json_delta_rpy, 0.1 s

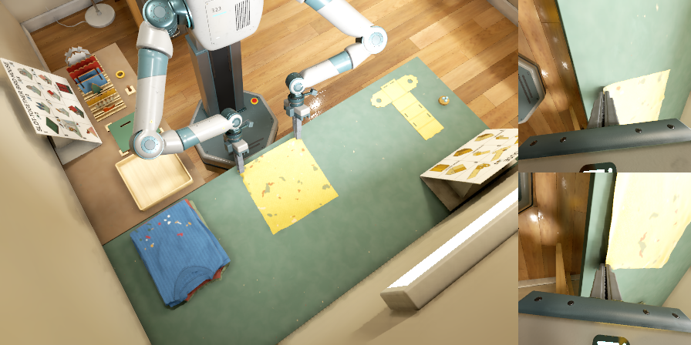R 512 -184 29, 48 -13 -87, 87 13 47, 2. L 489 118 32, 47 -14 -87, 88 12 46, 2. Base. Camera 1029 -388 1452, -31 18 -94, 48 88 1

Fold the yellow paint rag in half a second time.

{"right": {"position": {"x": -0.5, "y": -0.8, "z": -1.6}, "rotation": {"roll": 0.8, "pitch": 2.4, "yaw": -0.5}, "grip": 0.03}, "left": {"position": {"x": 0.0, "y": 0.4, "z": -1.6}, "rotation": {"roll": 0.8, "pitch": 2.5, "yaw": 0.0}, "grip": 0.00}}
